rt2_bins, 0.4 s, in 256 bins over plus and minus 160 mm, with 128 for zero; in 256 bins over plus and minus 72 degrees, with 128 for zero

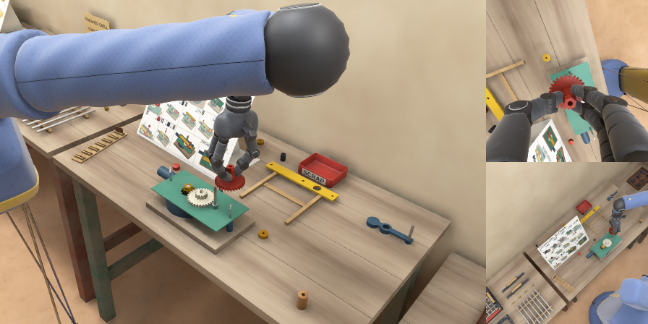R 580 -328 192, -6 2 -100, -96 27 6, 10, tips 0 -17 176, 15 15 178, -15 16 177. Base. Camera -59 -1086 889, 55 62 -56, 76 -65 4

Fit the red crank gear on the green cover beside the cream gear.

0 110 147 120 128 129 126 255 128 128 128 128 128 128 128 128 128 128 128 128
